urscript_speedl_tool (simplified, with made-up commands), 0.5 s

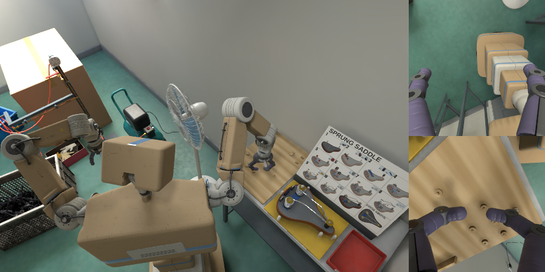R 215 1096 660, 0 100 -1, -100 0 -4, 24, tips 0 -21 130, 0 20 130. L -519 939 643, 0 100 0, 99 0 13, 126, tips 0 75 146, 0 -74 147. Base. Camera 1203, -5 77 63, 100 7 0

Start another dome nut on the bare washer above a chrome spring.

right: speedl(in_tool([-0.118, 0.147, 0.043, 0.00, -0.01, -1.92]), a=5)
right: rq_move(207)
right: set_thumb([0.000, 0.000, 0.000])
right: set_index([0.000, 0.000, 0.000])
left: speedl(in_tool([0.000, -0.002, 0.001, 0.00, 0.00, 0.00]), a=5)
left: rq_move(0)
left: set_thumb([0.000, 0.000, 0.000])
left: set_index([0.000, 0.000, 0.000])
set_base([0.000, 0.000, 0.000])
